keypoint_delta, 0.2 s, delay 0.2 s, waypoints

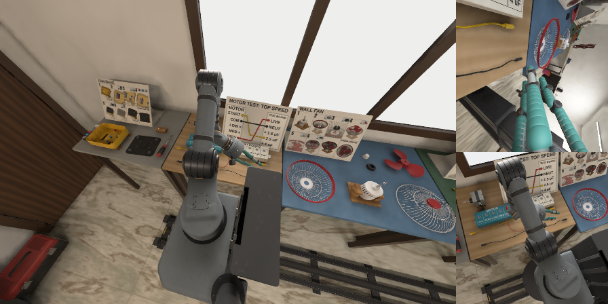R 158 719 429, 77 60 -22, 57 -50 65, 33. Base. Head -77 54. Camera 857, 0 81 58, 100 0 0

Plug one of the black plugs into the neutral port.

R553550475507493500502495505 B500500500 E502500
